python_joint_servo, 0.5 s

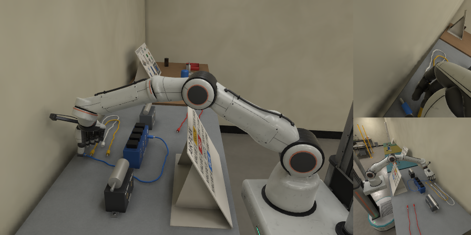R joints 16 56 55 -58 63 78, 819 -328 886, 17 1 -98, 5 -100 0, 18, tips 24 39 155, 25 94 157, 9 62 105, -14 57 94, -30 56 84. Torso joints 501. Base. Camera 479 699 1509, -5 -91 -41, -100 4 3
arm.servo_j([0.280, 0.983, 0.963, -1.009, 1.094, 1.363])
arm.gripper.move(0.018)
arm.move_thumb(0.024, 0.039, 0.155)
arm.move_index(0.025, 0.094, 0.157)
arm.move_middle(0.009, 0.062, 0.105)
arm.move_ring(-0.014, 0.057, 0.094)
arm.move_little(-0.030, 0.056, 0.084)
torso.move(0.501)
base.move(0.000, 0.000, 0.000)

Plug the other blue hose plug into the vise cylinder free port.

arm.servo_j([0.283, 0.993, 0.966, -1.009, 1.079, 1.376])
arm.move_ring(-0.014, 0.057, 0.093)
